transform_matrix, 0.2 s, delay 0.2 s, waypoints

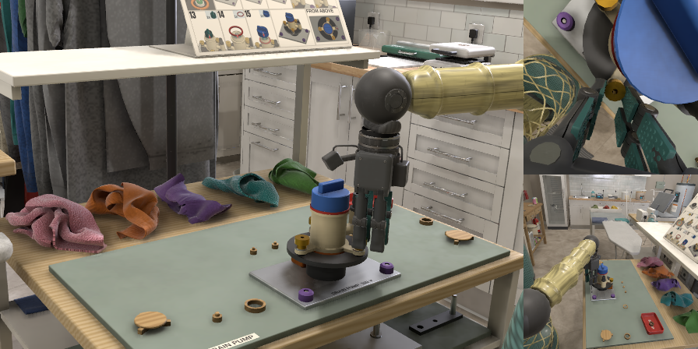R 537 -245 106, 0 0 -100, 39 -92 0, 24. Camera -42 660 533, 64 -71 -30, -73 -68 3
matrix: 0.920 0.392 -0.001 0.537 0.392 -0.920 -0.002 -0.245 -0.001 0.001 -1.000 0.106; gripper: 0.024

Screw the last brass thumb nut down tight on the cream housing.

matrix: 0.985 0.172 -0.001 0.536 0.172 -0.985 -0.001 -0.240 -0.001 0.001 -1.000 0.106; gripper: 0.014
